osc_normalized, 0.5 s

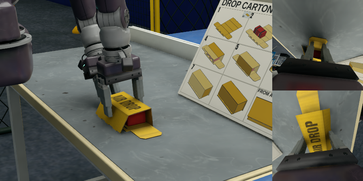R 380 -20 35, 8 0 -100, -100 1 -8, 75. L 392 83 19, 1 -50 -86, 100 1 0, 27. Base. Camera -74 -965 416, 44 84 -31, 88 -47 -3

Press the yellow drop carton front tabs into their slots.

[-0.001, 0.001, 0.002, 0.003, 0.014, 0.010, -0.44, 0.002, -0.001, -0.001, 0.000, 0.000, 0.000, 0.44, 0.000, 0.000, 0.000]
